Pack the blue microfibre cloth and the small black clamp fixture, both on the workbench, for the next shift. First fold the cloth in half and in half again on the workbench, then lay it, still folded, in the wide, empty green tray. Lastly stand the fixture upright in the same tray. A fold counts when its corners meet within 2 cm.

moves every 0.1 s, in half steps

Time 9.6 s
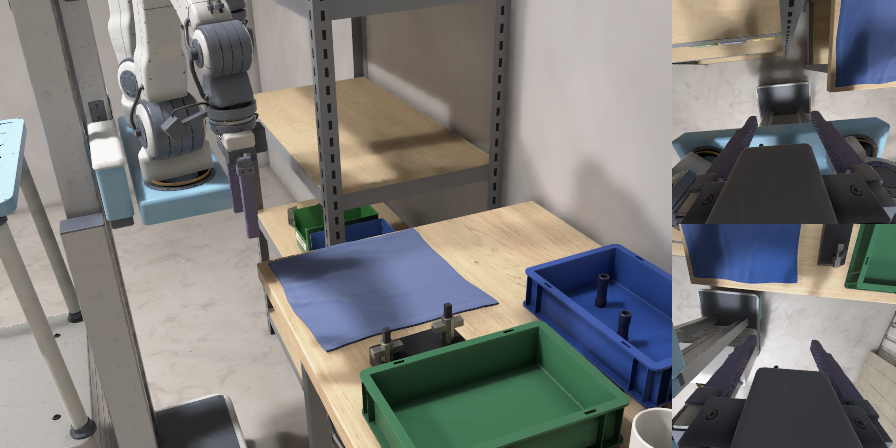C527 R460615478500600500534500406080e428518535 L444606600500600500534500406080e386517638

R500500500500500500460 L500500500500500500460
R504504507500500500460 L501504497500500500460
R512508518500500500460 L502510492499498503463
R528520539 L505524482497498507500
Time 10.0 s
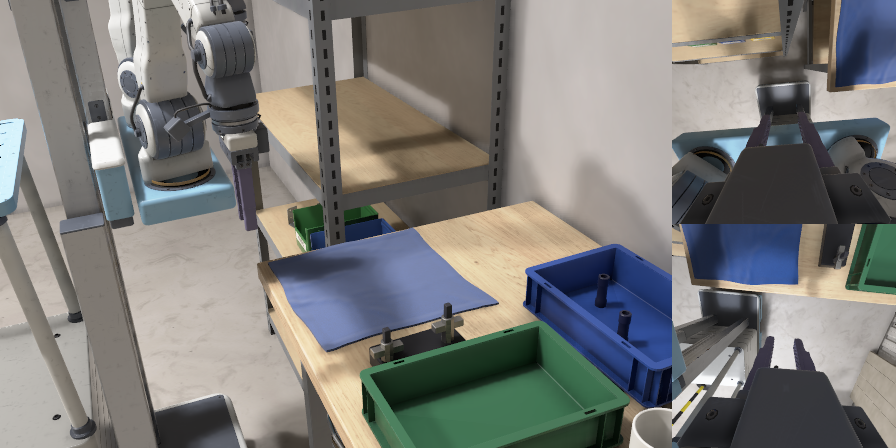C527 R461616479500600500534500406028e428518535 L444607599499600500534500406040e387517637

R544532564502498499500 L511538469497496509500
R560542585 L514550460494496513500
R568546597502496496500 L514556452495494515500
R571548602 L513560451494494516500
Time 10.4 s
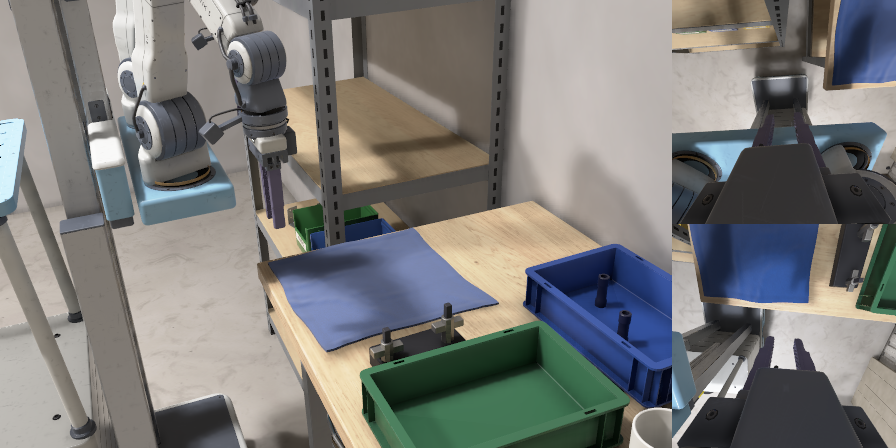C527 R471623493501600501535501406028e429518538 L446615593491600497537501407028e396517631

R569550603 L513560451493494514500
R570552605502498496500 L514560452493494514500
R570552605502496496500 L514560452493494514500
R572550603 L515560450493494514500
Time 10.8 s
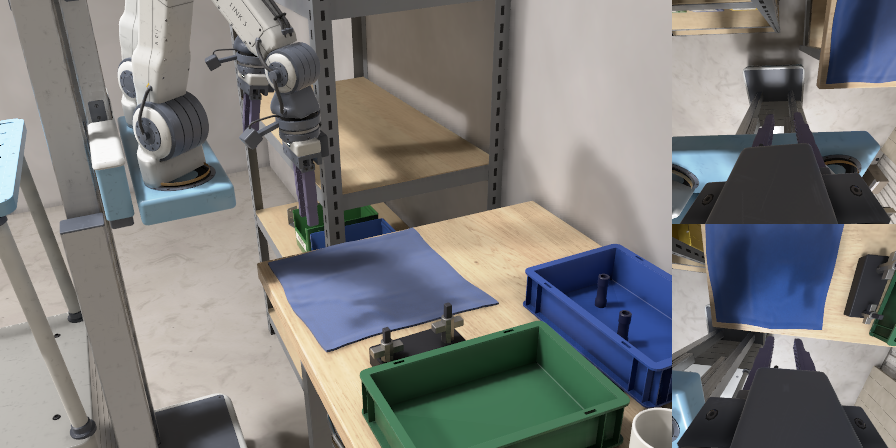C527 R482632511502600501537500407028e434519539 L449625585483598493540500408028e408520623

R572550603503496498500 L515562450493494514500
R575550604 L515560450492494513500
R573552605503496498500 L513560451492494513500
R575552604 L514560452492492513500
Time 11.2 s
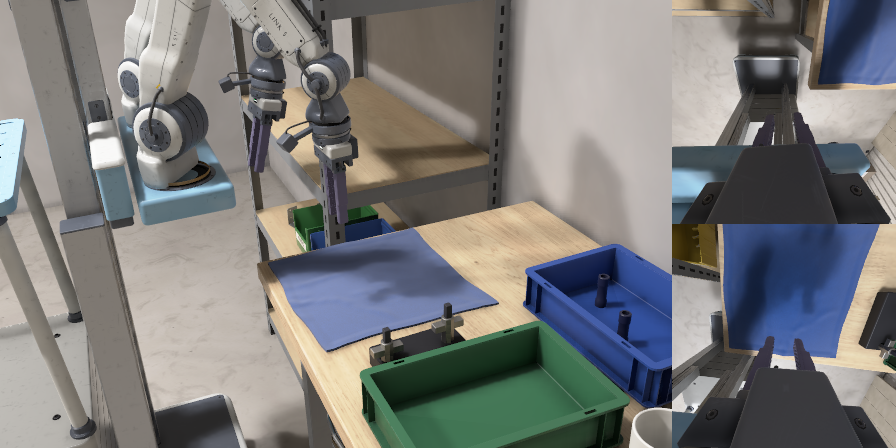C527 R494640528502600502539501408028e445521541 L451636576476596488543500410028e419525616

R572552603502496496500 L514560452493492514500
R572552603 L514562452493492514500
R573550605502498496500 L513562451492494513500
R573550605502498496500 L515562450492494513500
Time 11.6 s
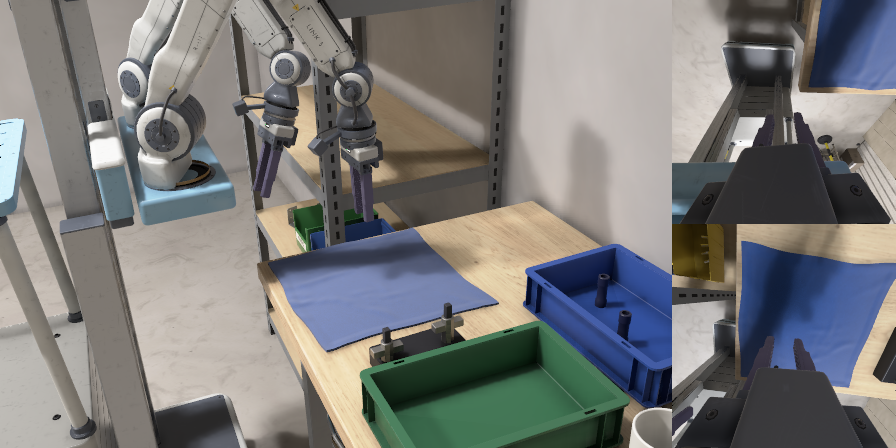C527 R506649546503600502540501408028e458526546 L454646568468593483547500412028e430533609

R573550605501498494500 L515560450492494513500
R572552603501498494500 L516560451493494514500
R573552605501498494500 L516560451493494514500
R569550603502498496500 L516560451493494514500
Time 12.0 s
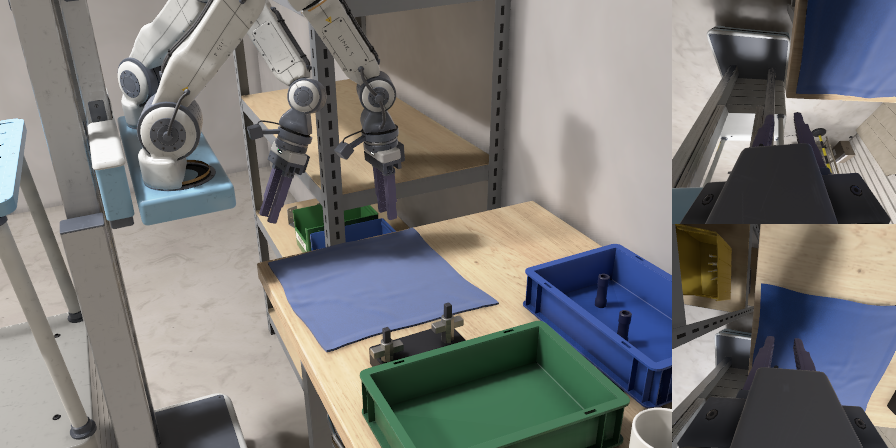C527 R518658563506600503541500409028e470534555 L457656560461590478550500413028e439543602

R568548601501498494500 L514558452493494514500
R557540587 L512550459493496512500
R543532565502498496500 L509538470494498509500
R526520540 L507524481496498505500
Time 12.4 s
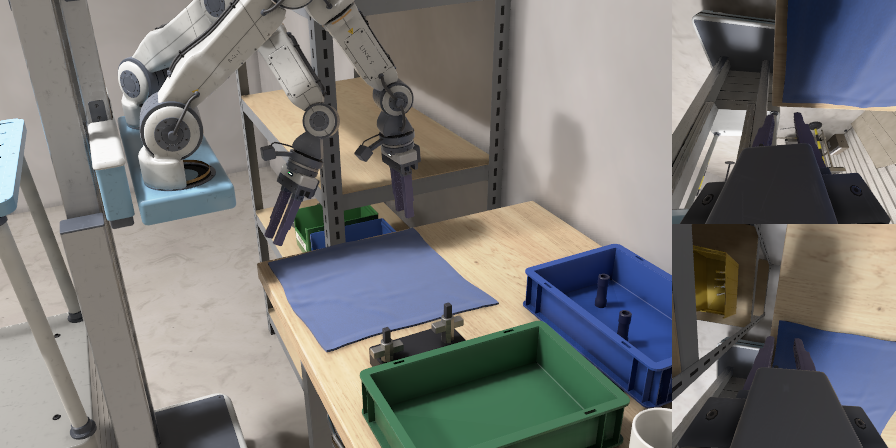C527 R527664577508600503542500409028e478542564 L459664553456586474551500414028e446554597

hold
L501504497
hold
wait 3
R502508499 L501508497
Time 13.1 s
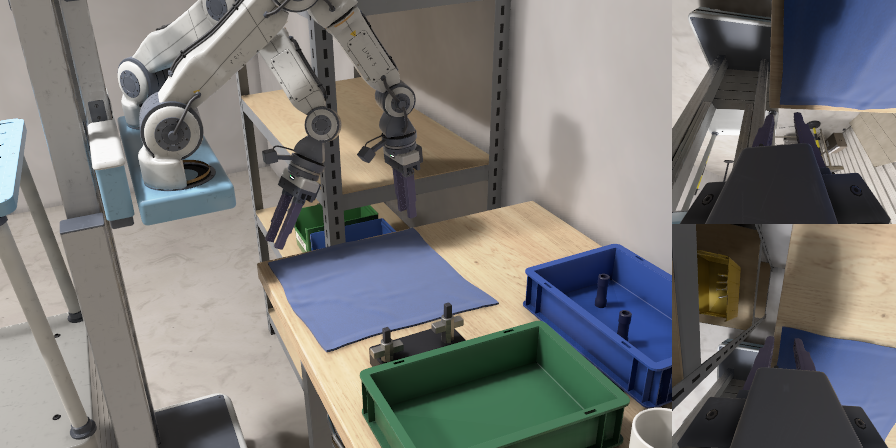C527 R528665579508600504542500409028e479544565 L459665553456586473552500415028e447556597

R501520497 L501520497
R501534497 L501534497
R501542497 L501540497
R501544497 L499542498
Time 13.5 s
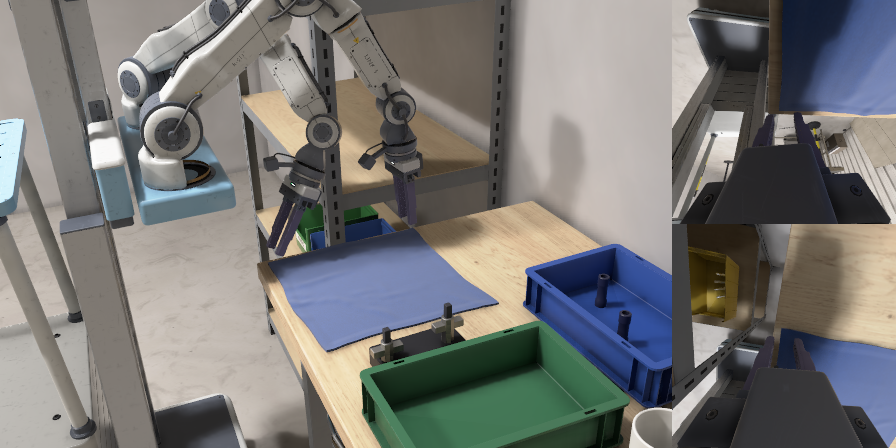C527 R528670578508600504542500409028e481546565 L459670552456586473552500415028e448559596

R502542499 L499538498
R500532500 L500530500
R498522501 L500520500
R498512501 L500512500
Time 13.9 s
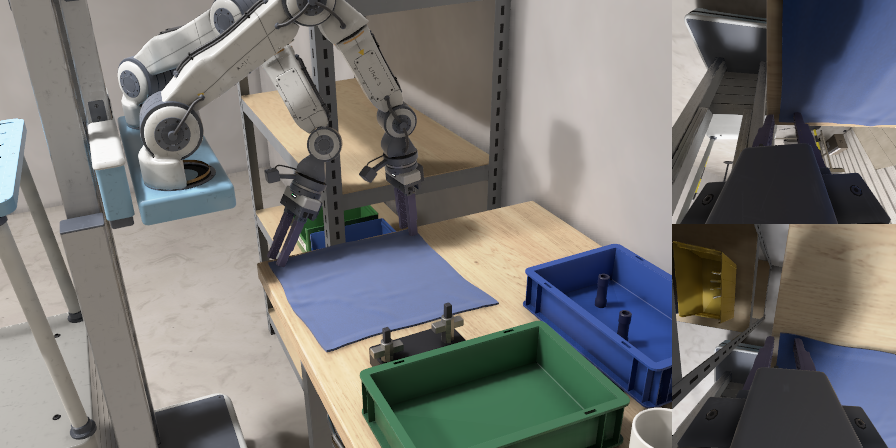C527 R528676578508600504542500409028e484550566 L459675552456585473552500415028e450563595

hold
hold
hold
R500506500500502500472 L500510500500500500472
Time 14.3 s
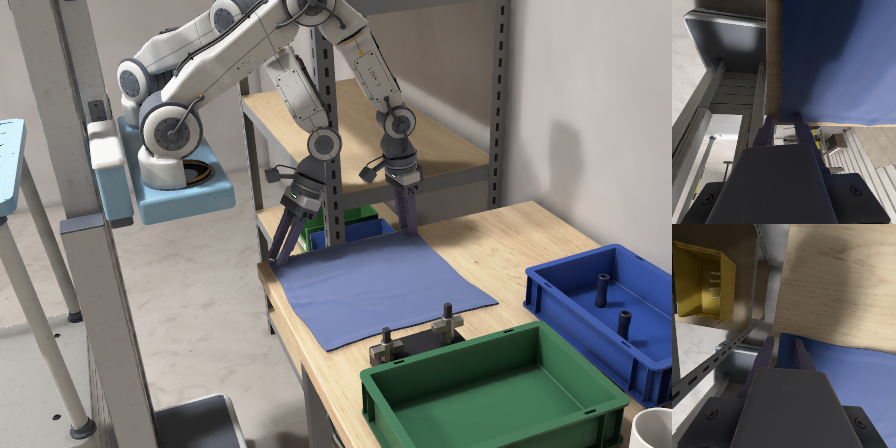C527 R528676578508600503542500409028e484551566 L459675552456585473552500415028e450563595

hold
hold
L496510505503500501500
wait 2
R499492496 L499496498500500500500
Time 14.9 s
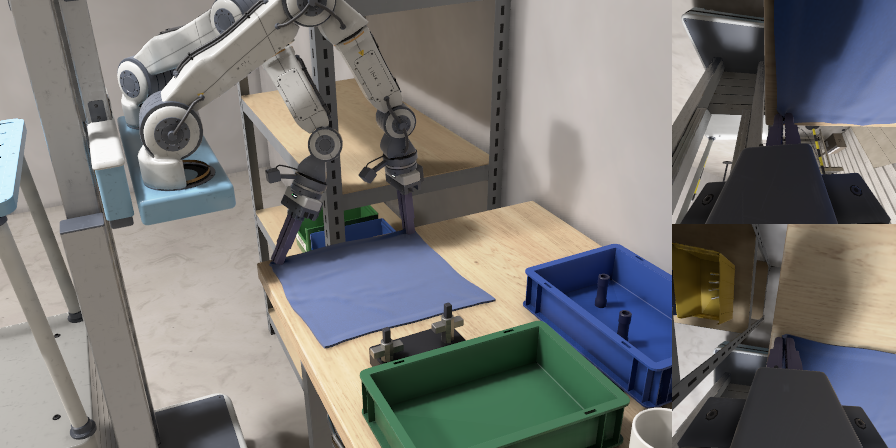C527 R528676578509600503541499409004e484551566 L460675552456585472552499415003e450563595

R503476486503500501500 L503480491499498498500
R509444470504500499500 L511450474493496497500
R517416456 L518422457490494495500
R522398443505502497500 L525402443487494494500
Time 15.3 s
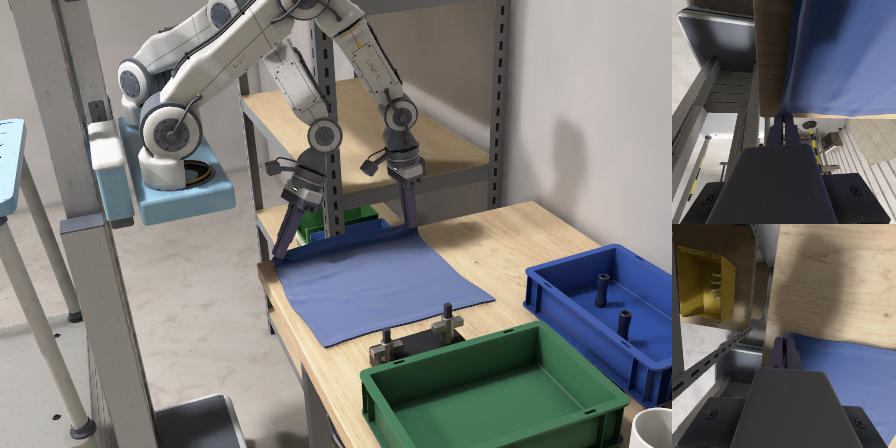C527 R530668574509599505541501409004e481546562 L461668548458585469554496416002e448559595

R526394433 L531398434487494492500
R531398423503502498500 L534400423488496489500
R535406415502502496500 L537406414487496487500
R539418406502502496500 L540416404484496487500
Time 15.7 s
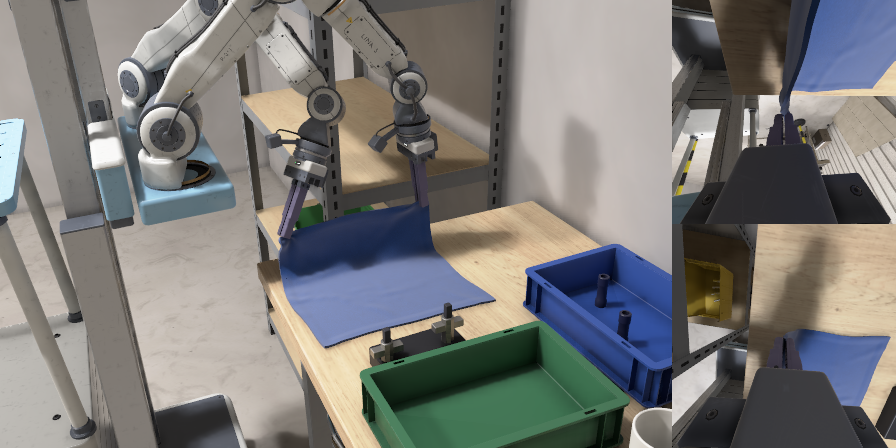C527 R535651562511599507540502409004e474538553 L467651536464585462555487418002e443553595

R542430396501504494500 L543430398481496486500
R545458390503504493500 L546458391478496488500
R547490386503504493500 L548490387476496489500
R547528388504504495500 L548528387476496489500
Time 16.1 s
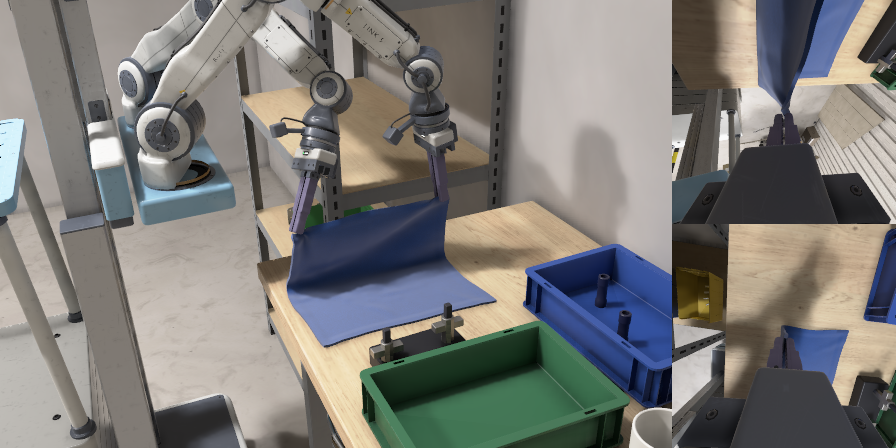C527 R542643544514599509539502408004e474537544 L475643519471583452556474421002e443557591

R546556394504504495500 L546556394479496490500
R541576402 L542576403481494489500
R538586411502504496500 L539586413482494488500
R533586422 L533586422484494487500
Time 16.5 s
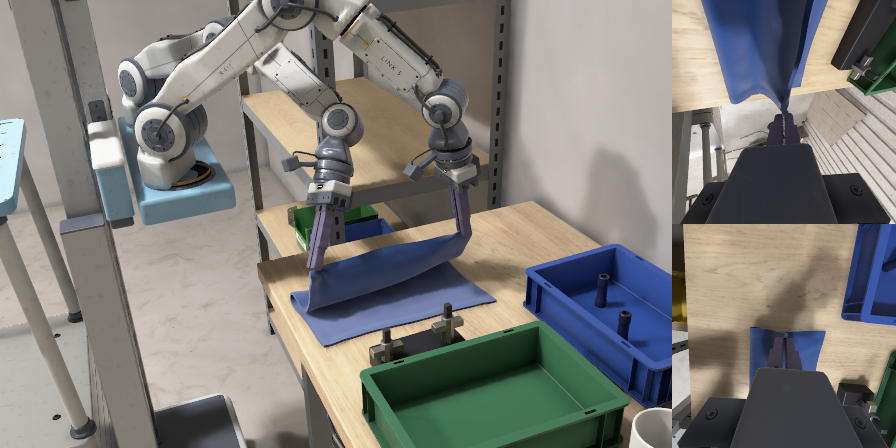C527 R550654527516598510537504407004e482547534 L482653502477579443555463426002e447574583

R529584431502502496500 L529584431487494487500
R524576441501502497500 L524576441490494488500
R522570450501502497500 L519568449491496489500
R517554463 L515552461492496491500
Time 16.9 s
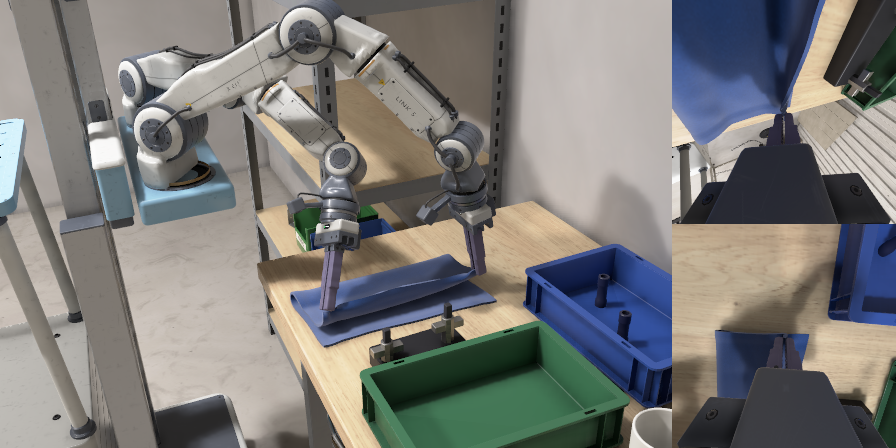C527 R555667517518598511536504407004e488559527 L486666491484576438555454430002e448591579

R511538474 L511536474
R506520487 L506518484
hold
hold
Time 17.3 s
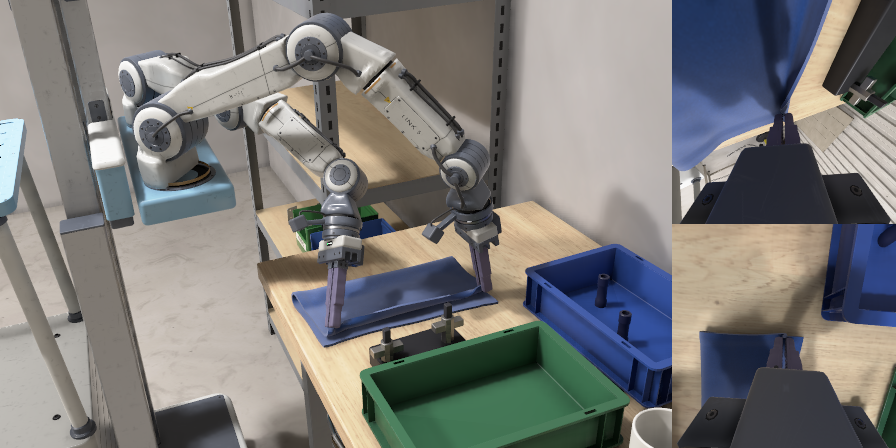C527 R556672514518598511536504407004e490564525 L488671488486575436554452431002e447600578

hold
hold
R501500494
R504500488
R504500488
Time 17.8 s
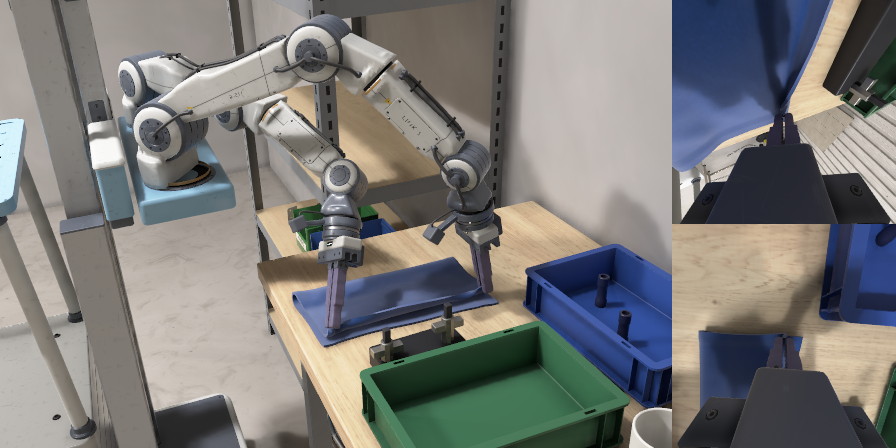C527 R556672512518598511536504407004e490564525 L488671488486575436554452431002e447600578

hold
L500500500
hold
hold
R500484500500500500536 L500488500499500498537
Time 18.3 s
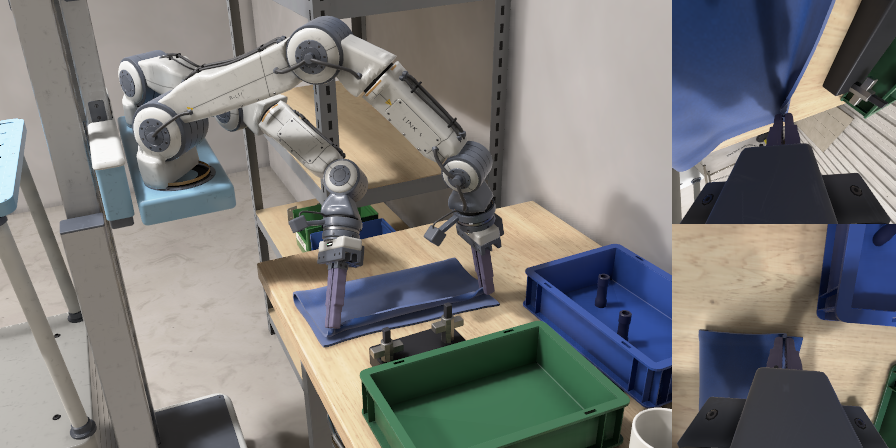C527 R557672512518598511536504407009e490564524 L488671488486575436554452431004e447600578

R499468498 L500472500
R493444497500504500500 L498446504501508494500
R486430497499508503500 L495432510505516492500
R480436494501514504500 L492436517507526486500
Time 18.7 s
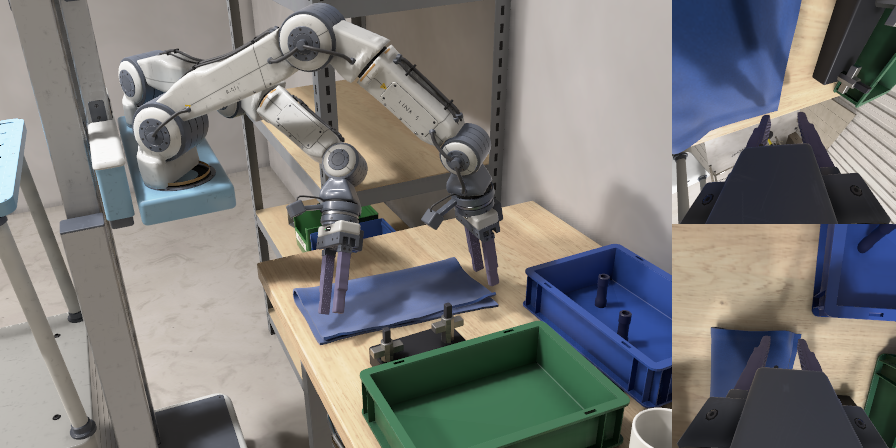C527 R556663511518598510533504406040e488559525 L488662488485576437549450428039e447594578

R473452491500516507500 L489450524508534483500
R465472487499520510500 L489468524508534483500
R459480484499526510500 L490478521508532483500
R448484482500532514500 L492486517506526487500
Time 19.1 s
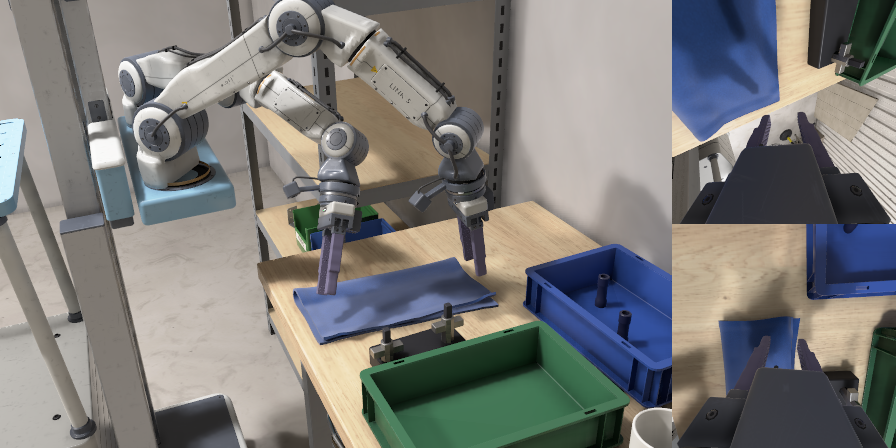C527 R550658509514599508521505402040e484554525 L486657492482581444529450418039e447589578

R441484479500536514500 L493490514506522487500
R438484478501538516500 L494490516505526485500
R440484477501538516500 L491488520504532481500
R441488479501536516500 L490488521505538478500
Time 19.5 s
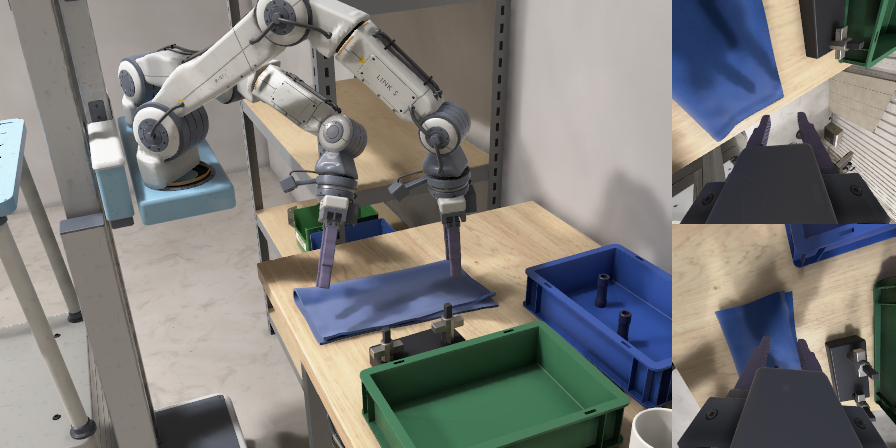C527 R540655505507600506499506400040e480549524 L485655495481584449511450414039e446586578

R444490479503536515500 L491490523505540478500
R444492479503534515500 L491492523504542476500
R444492479503534515500 L494492523504542476500
R445494481503534515500 L494494523503540475500
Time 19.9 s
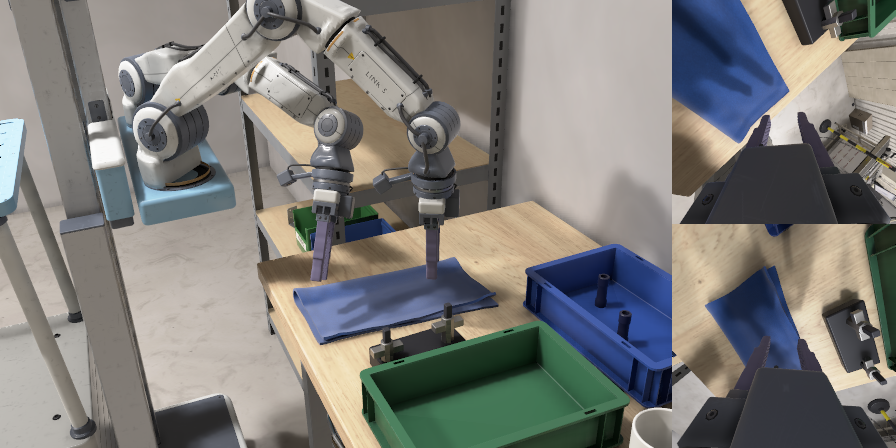C527 R530654502499600507478507403040e477546523 L483654499482588456483453413039e445582578

R445496481504534514500 L495494522501540476500
R446498480504534514500 L497498521501540476500
R448498482504532514500 L496498519498540475500
R448500482506532513500 L496500519498540475500
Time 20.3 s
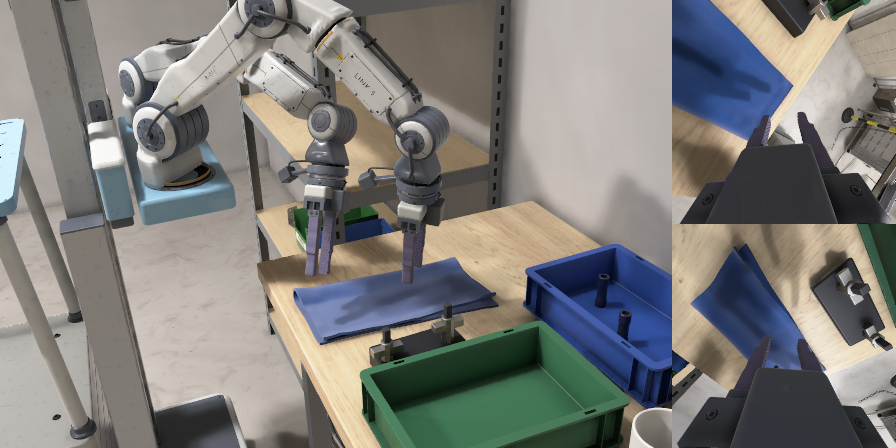C527 R521653498493599510459506409040e475545520 L483653502485590460457457421039e444577579

R446502483506534513500 L494500520498540475500
R443504482506534513500 L494504520498540475500
R442506480506536513500 L493506519497540473500
R439508480506536513500 L491508520499538472500
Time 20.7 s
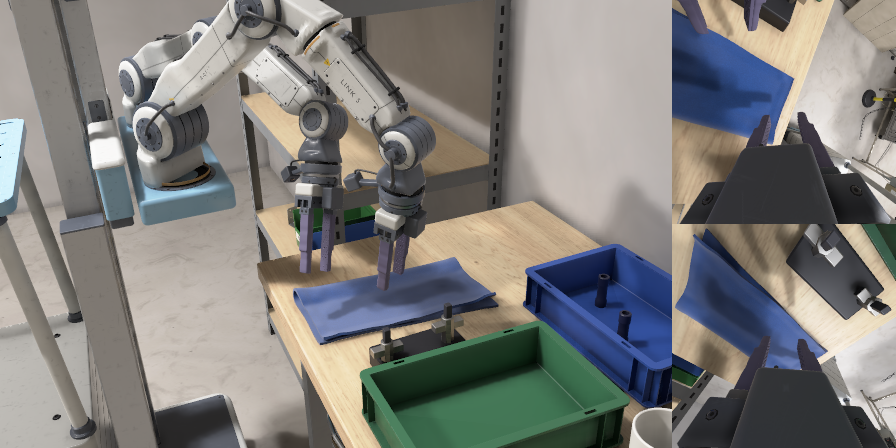C527 R512654495488598515441506419040e472544516 L482654505489592461434464434039e442570580

R436510479506538513500 L489510519498538471500
R435514478506538513500 L485514521499536469500
R433516477508540512500 L483516521498534468500
R430520476508542512500 L480522520497532466500
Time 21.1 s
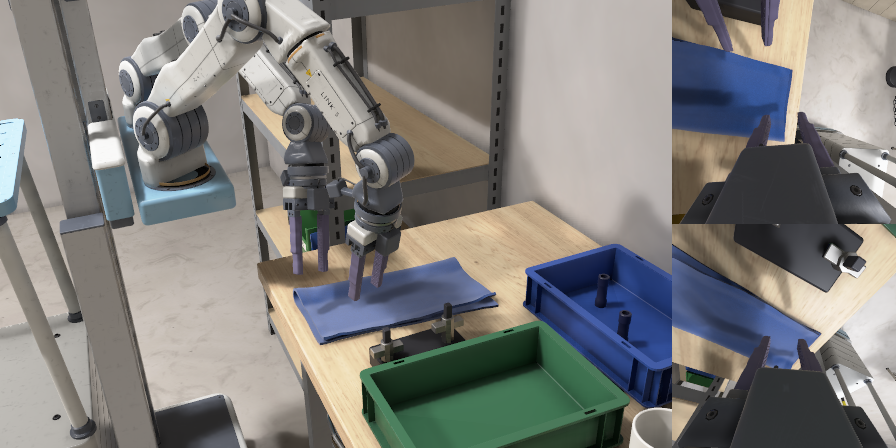C527 R501656491486596522424504435040e469545511 L479656509498592462416478450039e438563581

R428524478508544512500 L479524519496532464500
R428526478508542512500 L477526520496530464500
R431526478509540511500 L479524519495526467500
R445520481508532509500 L482520516495520474500
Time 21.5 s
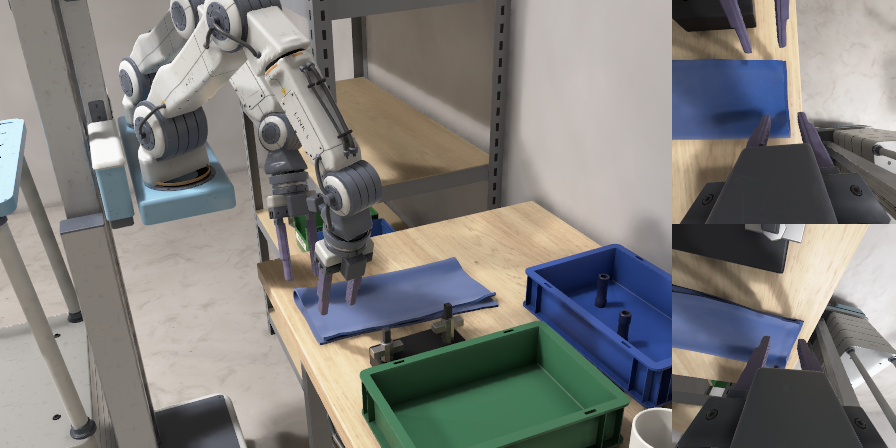C527 R489661487486594530410501456040e464546504 L475661512510591459406494465039e434557582

R461514487506524506500 L487514513495514482500
R478508493 L494508509498508489500
R489502498501506502500
hold
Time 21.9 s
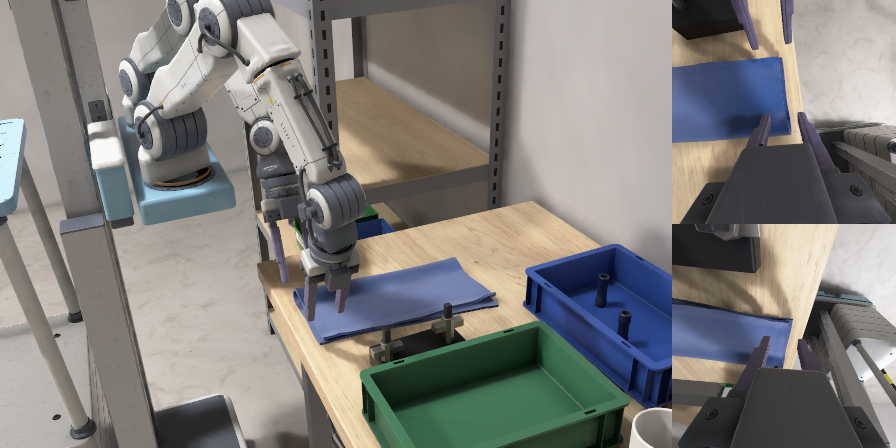C527 R485662486487593533407500463040e462547501 L474662513513589457405500470039e432555582

hold
hold
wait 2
R498506504494502499500 L499504503
R495514510490502495500 L499512506
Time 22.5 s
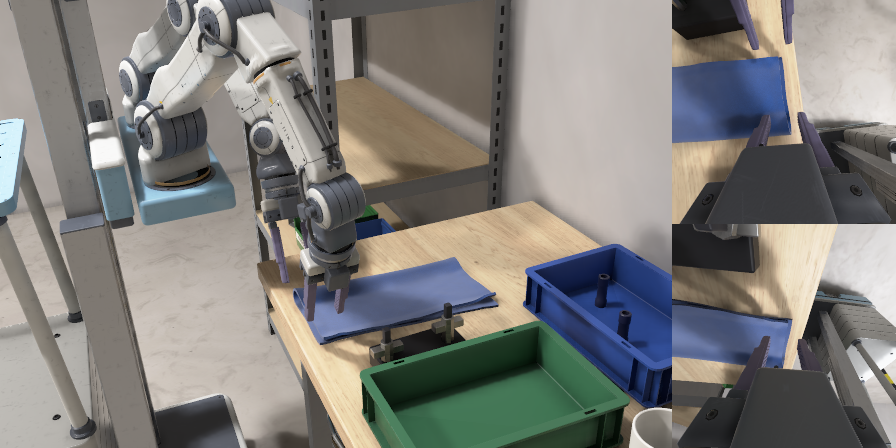C527 R485662486487594532407500464040e462547501 L474662513513589457405500470039e432555582

R489532517484504494500 L499532510503500501500
R489550519480506491500 L499550513
R491560515484506494500 L499558510503500501500
R494558509 L499556506503500501500
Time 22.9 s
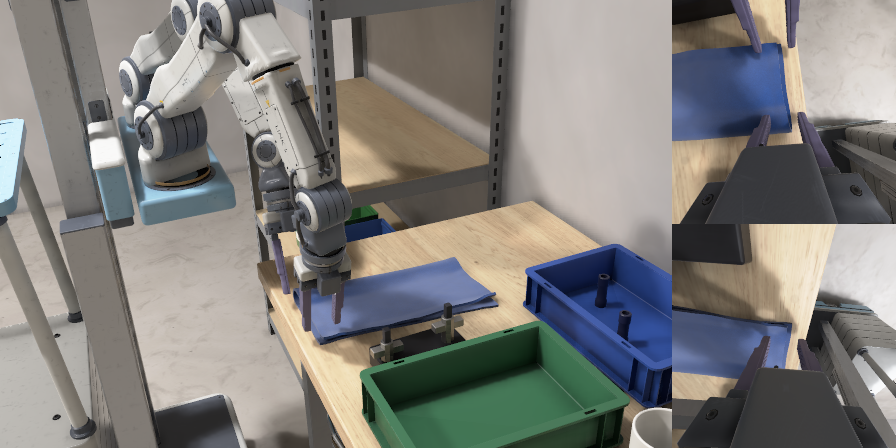C527 R483671489492597523406500466040e462546503 L474670515513590459405500470039e434558580

R498546504 L501544502
R498532501 L500532500
R500518500 L500518500
hold
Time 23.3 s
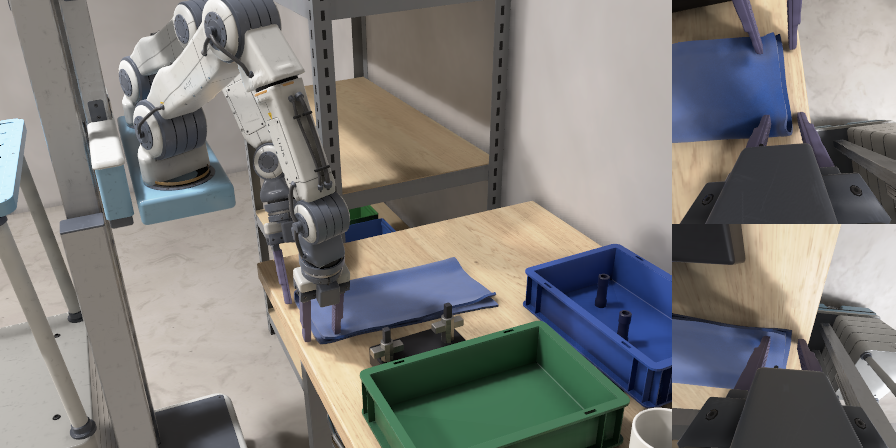C527 R483675489493597523406501467040e464549501 L474674515513590459405501470039e435562579

hold
L498510501
hold
hold
R498508501499500503460 L498510501499500503461
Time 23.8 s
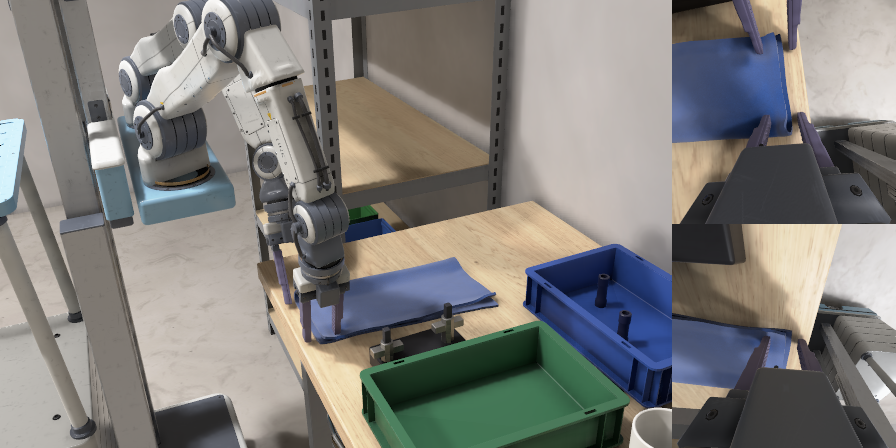C527 R483675489493597523406501467039e464549501 L474674515514590459405501470039e435562579

hold
hold
hold
R498510501
hold
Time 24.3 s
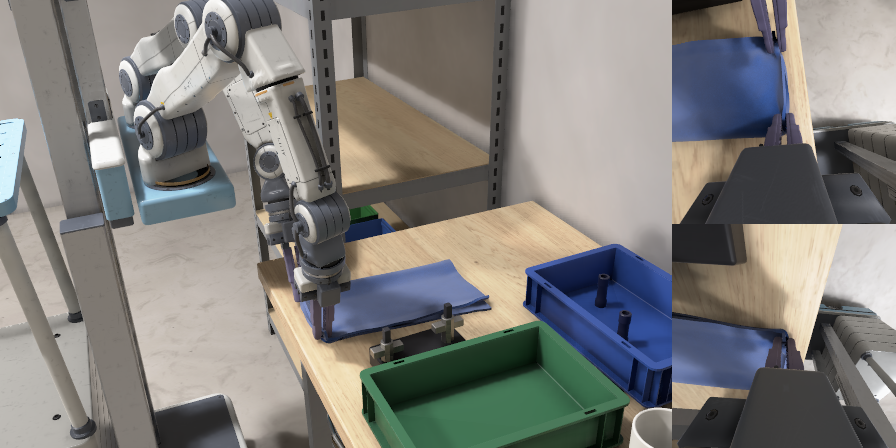C527 R484675489493597523406501467007e464549501 L475674515514590458405501470006e435562579

hold
hold
R504496502 L502498503
R512480504498500501500 L509482503
R527450509497500499500 L523454506503500501500
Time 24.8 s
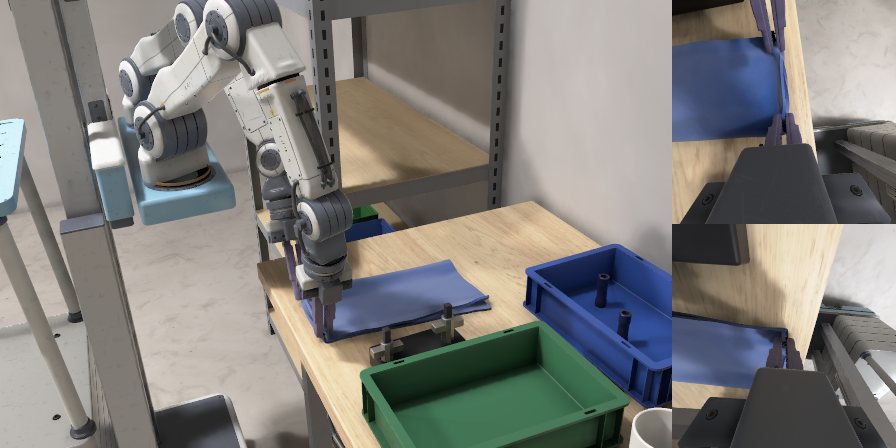C527 R485673489492597522406500467005e464548502 L475673515513590458405500470005e435562579

R542422513496500498500 L539424508502498499500
R556402516496500498500 L554402510502498496500
R565396520496500498500 L564398513502496496500
R575398520494500499500 L573400517504496495500
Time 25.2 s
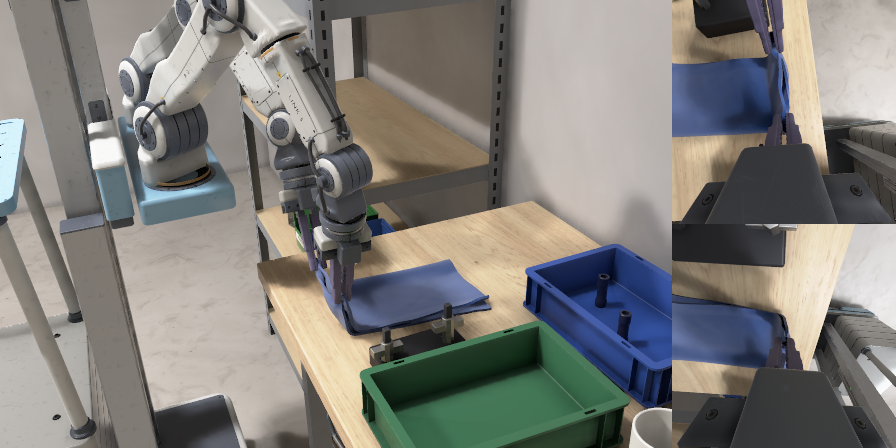C527 R494658492493598519406500467005e462540510 L484657517515590460405502469005e436555584

R582404523494500499500 L577404519503496493500
R590412525493498497500 L585412521505494492500
R597424528495500496500 L591424522505494492500
R605450529494500494500 L599450524507494493500
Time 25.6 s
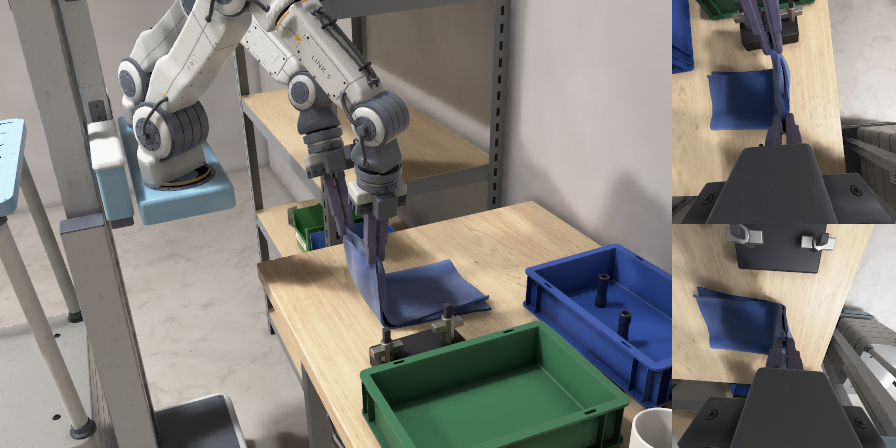C527 R509643496495599516406500466005e463536519 L498643520519591462406506466005e438552589

R612480530492500495500 L606480527507494493500
R612522530492500495500 L603522526507492493500
R607552528492500495500 L600552526506492491500
R598574527492500495500 L591574522505494492500
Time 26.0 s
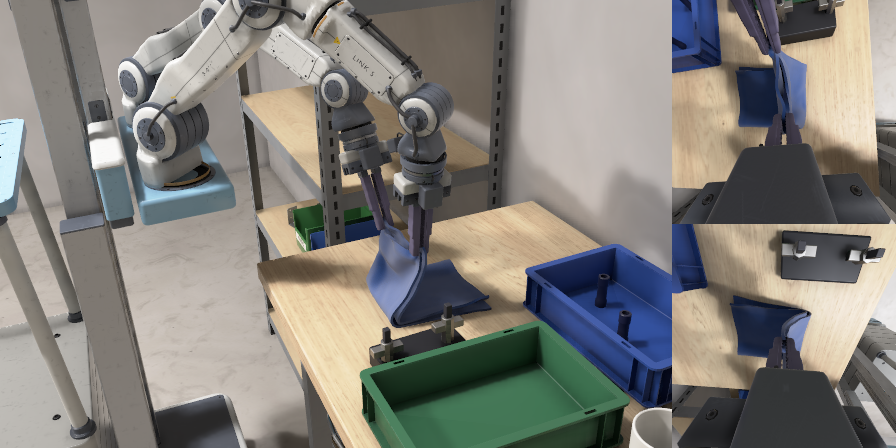C527 R528646501497599511406501466005e473542522 L515646525524591467408511463005e445561589

R592582524 L588582522505494492500
R586582523495500496500 L581582521505494492500
R581578521495500496500 L575578520
R572570520494500494500 L567568519503496493500
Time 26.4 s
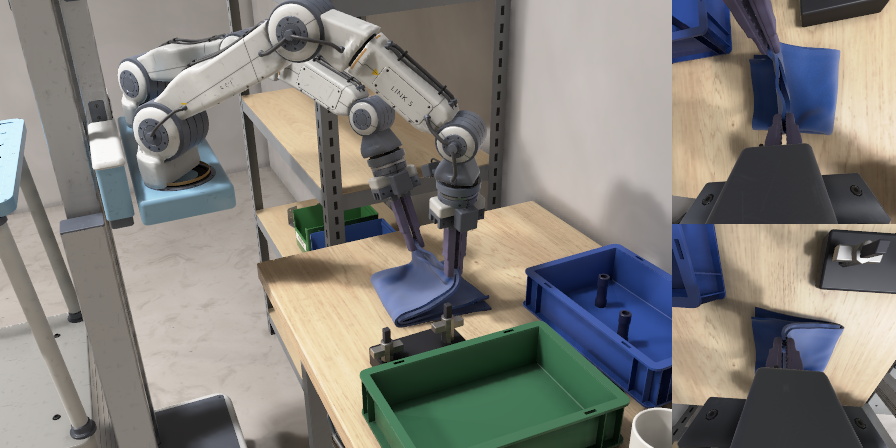C527 R542660505498600508406501466005e484555523 L529660529528591470409515461005e453579589

R563560516495500496500 L557558518503496493500
R548544512 L544542512
R533530507 L530528509
R519516504499500498500 L519516507
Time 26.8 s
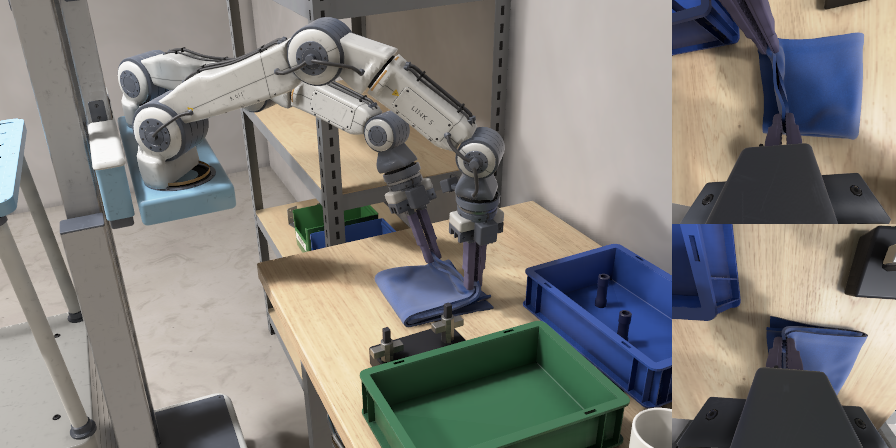C527 R550667508499600507406502466005e491565524 L536667531530591472410517460005e457595590

hold
R503502501499500498500
R500500500
hold
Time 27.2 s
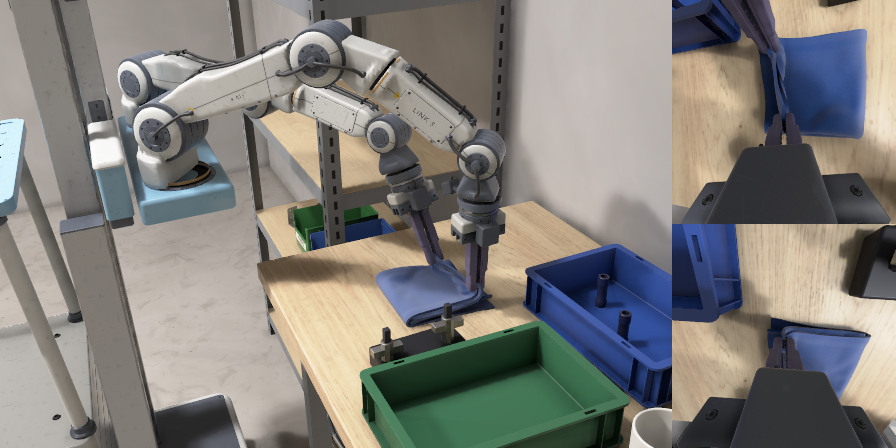C527 R550668508500600506406502466005e491566524 L537667531530591472410517460005e457598590

hold
R506500501 L503500501
R512500504 L506500501
L507500503
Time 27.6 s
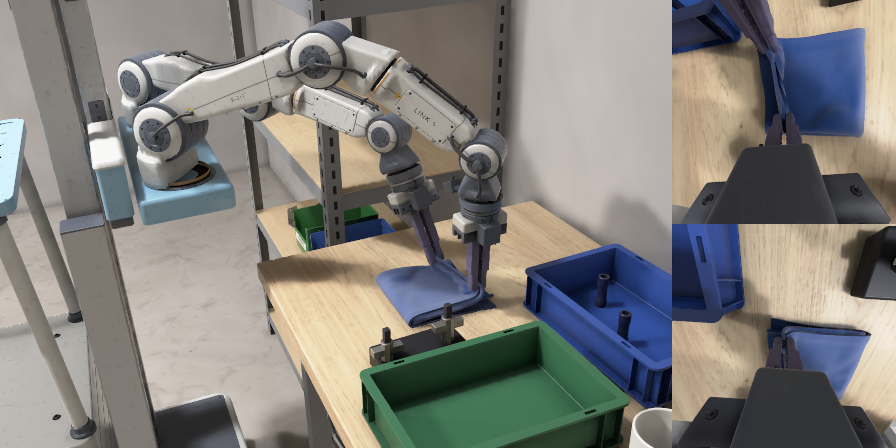C527 R552668508500600506406502466005e491566524 L537667531530591472410517460005e457600590

hold
hold
L500500500
hold
hold
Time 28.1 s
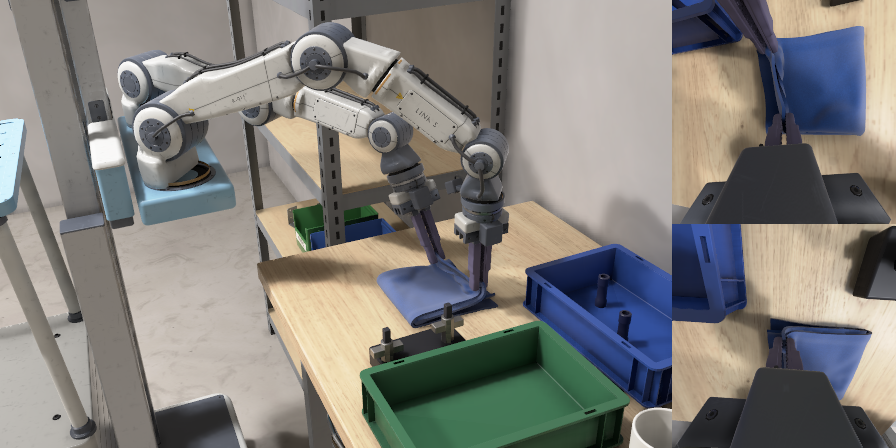C527 R552668508500600506406502466005e492567525 L537667532530591472410517460005e457602590

R500494500500500500534 L500494500499500498535
R500488500 L500486500498498497500
R501470502498500501500 L498460501495496492500
R501454502497500499500 L493440504493494490500
